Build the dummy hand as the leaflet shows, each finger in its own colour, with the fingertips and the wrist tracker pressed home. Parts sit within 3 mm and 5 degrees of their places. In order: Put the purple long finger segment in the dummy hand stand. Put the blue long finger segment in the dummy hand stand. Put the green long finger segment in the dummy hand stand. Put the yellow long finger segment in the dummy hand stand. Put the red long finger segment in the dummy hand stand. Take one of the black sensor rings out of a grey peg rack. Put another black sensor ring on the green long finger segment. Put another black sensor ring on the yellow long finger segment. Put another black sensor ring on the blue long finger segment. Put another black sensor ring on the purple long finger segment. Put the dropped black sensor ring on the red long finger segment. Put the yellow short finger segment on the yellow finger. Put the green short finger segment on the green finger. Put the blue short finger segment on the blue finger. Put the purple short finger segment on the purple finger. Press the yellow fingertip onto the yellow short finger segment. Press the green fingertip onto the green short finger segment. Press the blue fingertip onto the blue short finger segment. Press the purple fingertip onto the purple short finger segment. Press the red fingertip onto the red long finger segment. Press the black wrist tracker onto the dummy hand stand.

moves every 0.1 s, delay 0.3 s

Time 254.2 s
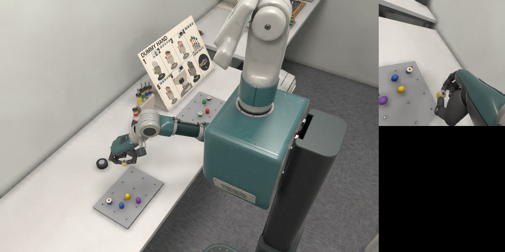C546 R441738436499600500400499500005t518532606i518560608m507544563r490542557l478541551e544714445

R504475531500500501500
R504475530
R505475530
R504474530
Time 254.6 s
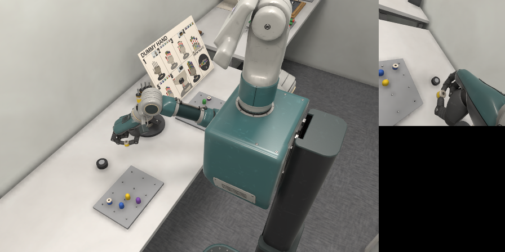C546 R443728448499600500400499500005t518532606i518560608m507545562r490542556l478542551e543710454

R503474530
R504473531
R505473531
R505473531
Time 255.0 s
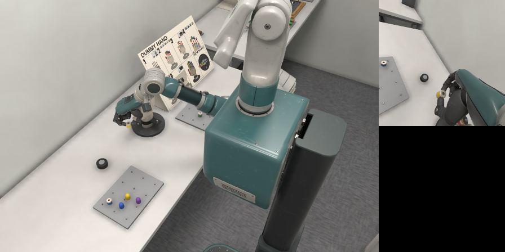C546 R444716463498600500400498500005t518532606i518560608m507545562r490542556l478542551e543705463

R505474531
R504476532
R504481533
R504486533
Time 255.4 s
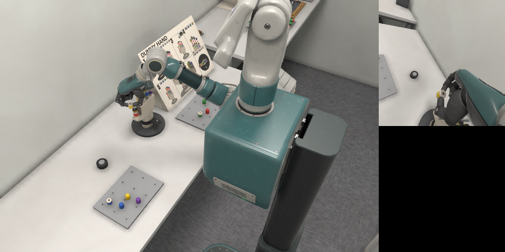C546 R446705477498600500400498500005t518532606i518560608m507545562r490542556l478542551e542699471

R505491532
R505495528500500501500
R504500521
R503506513
